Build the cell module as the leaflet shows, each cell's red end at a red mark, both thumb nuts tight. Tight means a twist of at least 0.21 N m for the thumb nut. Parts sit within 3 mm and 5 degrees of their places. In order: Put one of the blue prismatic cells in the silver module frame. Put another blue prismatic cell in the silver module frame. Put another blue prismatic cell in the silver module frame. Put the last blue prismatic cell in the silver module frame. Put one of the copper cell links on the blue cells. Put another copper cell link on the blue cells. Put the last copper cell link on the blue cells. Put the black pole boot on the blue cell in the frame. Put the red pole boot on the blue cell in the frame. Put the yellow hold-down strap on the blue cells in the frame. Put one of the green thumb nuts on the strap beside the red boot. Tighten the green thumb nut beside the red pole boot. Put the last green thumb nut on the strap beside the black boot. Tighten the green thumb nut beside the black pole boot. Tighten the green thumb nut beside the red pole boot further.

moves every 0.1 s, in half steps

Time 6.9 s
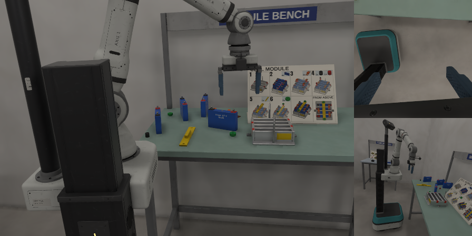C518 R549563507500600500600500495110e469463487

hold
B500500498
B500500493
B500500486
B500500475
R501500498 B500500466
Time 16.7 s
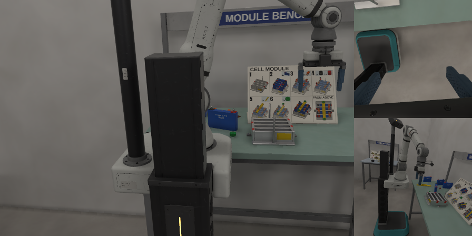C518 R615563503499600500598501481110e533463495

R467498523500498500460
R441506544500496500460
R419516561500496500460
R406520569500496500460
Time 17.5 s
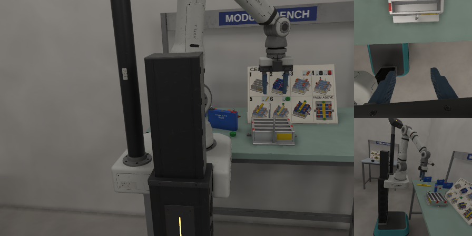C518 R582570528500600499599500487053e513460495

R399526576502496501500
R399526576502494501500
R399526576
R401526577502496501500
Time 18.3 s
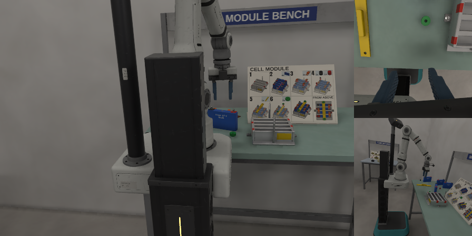C518 R539581560500600499600500494050e510460500

R399524576503496502500
R399524576503494502500
R399524576502494501500
R399524576501496503500
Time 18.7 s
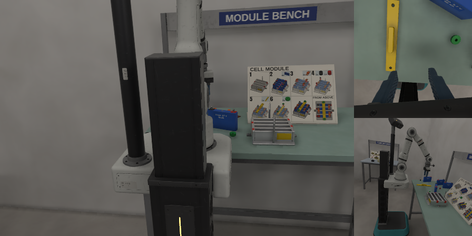C518 R517587576501600500600499498050e509462512

R399524576501496503500
R398524578502494501500
R398526578502494501500
R396526577501496503500
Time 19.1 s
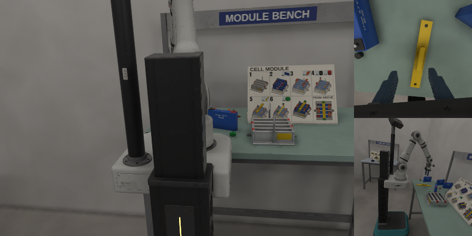C518 R496592592501600500600499501050e503467529

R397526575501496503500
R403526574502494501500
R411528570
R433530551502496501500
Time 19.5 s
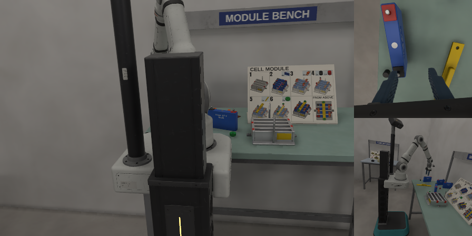C518 R475598608500600500600500505050e493475544

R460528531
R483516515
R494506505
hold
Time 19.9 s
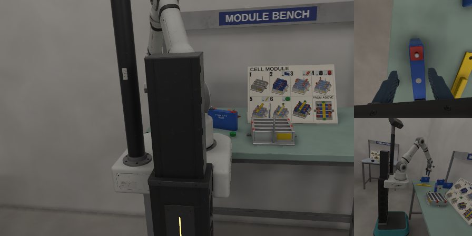C518 R469602612500600500600500506050e489479548

hold
R502484497
R505470489
R512478462
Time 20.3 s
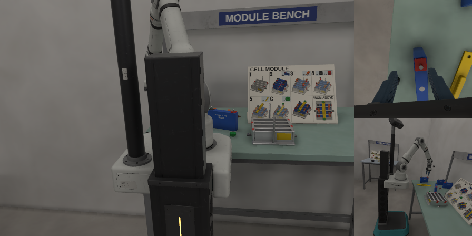C518 R470599611500600500600500506050e490477546

R519500438
R517518439
R513526456
R506520477
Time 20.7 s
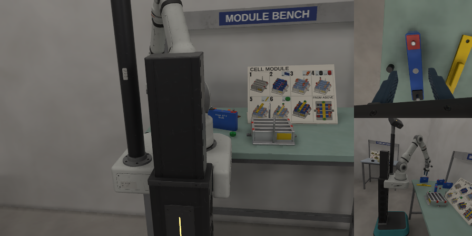C518 R473601599500600500600500506050e492473540

hold
R500500500500502500500
hold
R500500500
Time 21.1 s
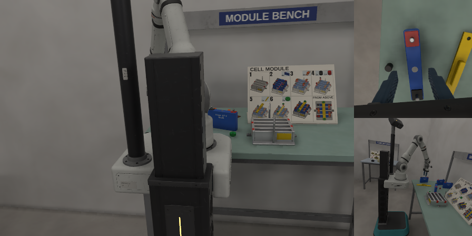C518 R473602599500600500600500505050e492473541

R501500496
R503508485
R507520476499500502500
R507534476
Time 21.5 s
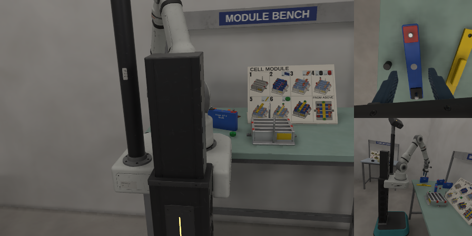C518 R474604596499600500600501505050e492473540

R503542485
R500544493
R501536498500500500460
R500522500500500500460
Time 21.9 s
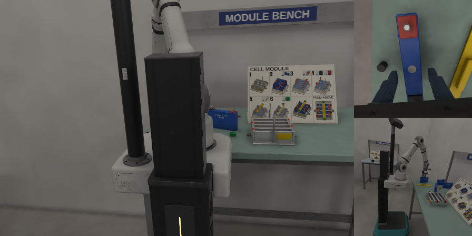C518 R474613594499600500600501505050e490477546

R500508500500500500460
R500500500500500500460
R500498500500500500461
R500500500
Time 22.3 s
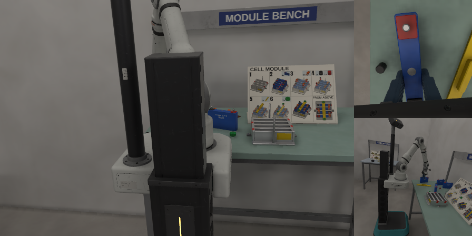C518 R475614594499600500600501505027e490477546

hold
hold
hold
R500472500
